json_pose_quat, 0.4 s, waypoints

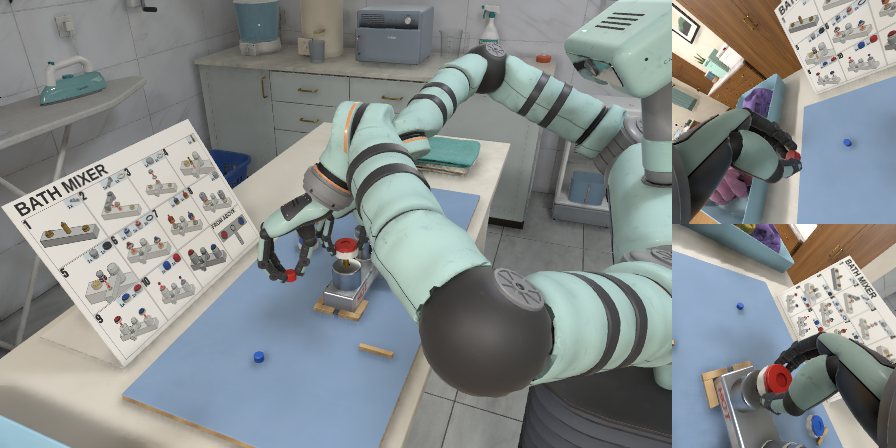R 549 89 126, 0 0 -100, 86 50 0, 35, tips 13 15 104, 21 61 106, 5 62 105. L 542 293 212, 0 0 -100, -79 -61 0, 10, tips 13 -28 104, 20 -50 106, 5 -50 105. Base. Camera 264 759 587, 36 -79 -50, -92 -40 -3
{"right": {"position": [0.549, 0.089, 0.126], "rotation": [0.001, -0.498, -0.867, 0.001], "gripper": 0.035, "thumb": [0.013, 0.015, 0.104], "index": [0.021, 0.061, 0.106], "middle": [0.005, 0.062, 0.105]}, "left": {"position": [0.542, 0.293, 0.212], "rotation": [0.001, 0.897, -0.442, 0.000], "gripper": 0.010, "thumb": [0.013, -0.028, 0.104], "index": [0.020, -0.050, 0.106], "middle": [0.005, -0.050, 0.105]}, "base": [0.000, 0.000, 0.000]}

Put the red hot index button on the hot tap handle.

{"right": {"position": [0.549, 0.089, 0.123], "gripper": 0.020, "thumb": [0.014, 0.031, 0.101], "index": [0.019, 0.053, 0.104], "middle": [0.005, 0.054, 0.103]}, "left": {"gripper": 0.000, "thumb": [0.013, -0.033, 0.103], "index": [0.020, -0.047, 0.104], "middle": [0.005, -0.047, 0.104]}}
